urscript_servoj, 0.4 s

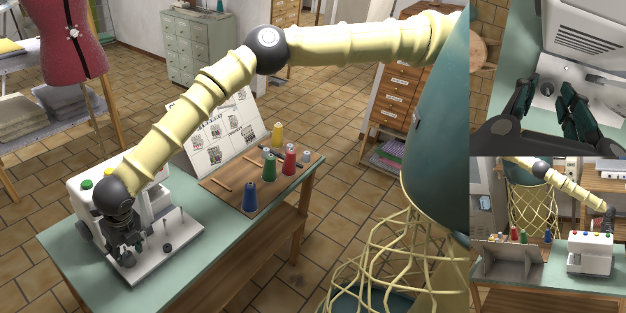R joints 91 -18 51 51 -73 -60 91, 834 304 91, 16 -7 -98, -42 -91 -1, 43. Torso joints 780. Camera 402 705 794, 24 -76 -61, -95 -30 0
servoj([1.5952, -0.3055, 0.8819, 0.8943, -1.2751, -1.0534, 1.5965])
rq_move(158)
set_torso([0.780])

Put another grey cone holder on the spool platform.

servoj([1.7552, -0.2038, 0.9310, 1.1321, -1.2664, -1.0736, 1.6767])
